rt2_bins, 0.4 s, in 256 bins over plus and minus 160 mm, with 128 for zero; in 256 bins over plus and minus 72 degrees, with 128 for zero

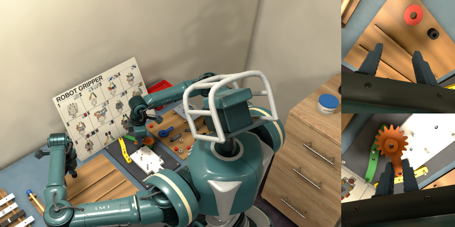R 470 -3 78, 0 -1 -100, -86 51 0, 15. L 479 337 108, 0 0 -100, 51 -86 0, 52. Base. Camera -429 694 1386, 51 -49 -71, -67 -74 3

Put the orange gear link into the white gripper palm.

0 110 169 116 128 128 115 236 128 128 128 128 128 128 134 128 128 128
